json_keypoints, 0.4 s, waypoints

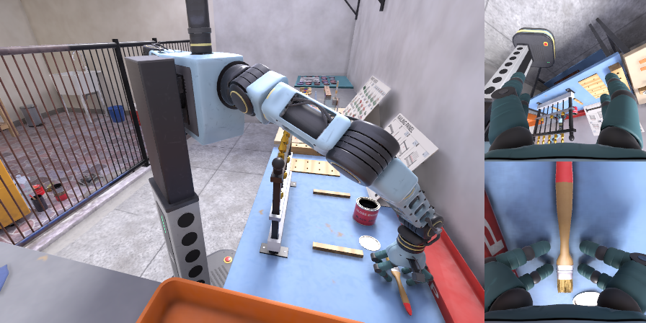R 329 -564 -6, 1 0 -100, -68 73 -1, 34, tips 19 -26 110, 19 25 110, -19 25 110, -19 -25 110. L 340 438 304, 1 -38 -93, 100 3 0, 112, tips 18 66 131, 19 -66 131, -19 -66 131, -19 66 131. Base. Camera -260 -700 618, 47 75 -47, 84 -54 -3
{"right": {"points": [327.6, -564.1, 113.7, 347.1, -584.1, -6.2, 310.2, -544.2, -6.5], "thumb": [18.6, -25.5, 109.9], "index": [18.6, 25.0, 109.5], "middle": [-18.6, 25.0, 109.7], "ring": [-18.6, -24.8, 109.8]}, "left": {"points": [338.9, 483.9, 414.9, 405.9, 440.4, 303.7, 274.3, 436.3, 304.0], "thumb": [18.4, 66.1, 131.4], "index": [18.6, -66.3, 131.1], "middle": [-18.6, -66.0, 131.0], "ring": [-18.6, 66.2, 130.9]}, "base": [0.0, 0.0, 0.000]}

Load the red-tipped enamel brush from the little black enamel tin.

{"right": {"points": [327.6, -564.4, 112.8, 343.6, -580.5, -7.1, 313.7, -548.2, -7.3], "thumb": [18.6, -19.9, 108.9], "index": [18.6, 20.0, 108.4], "middle": [-18.6, 20.9, 108.6], "ring": [-18.6, -20.8, 108.8]}, "left": {"points": [339.1, 483.3, 415.0, 406.1, 439.9, 303.9, 274.4, 435.7, 304.2], "index": [18.6, -66.0, 130.8], "middle": [-18.6, -65.9, 131.1], "ring": [-18.6, 66.1, 131.0]}, "base": [0.1, -0.2, 0.001]}
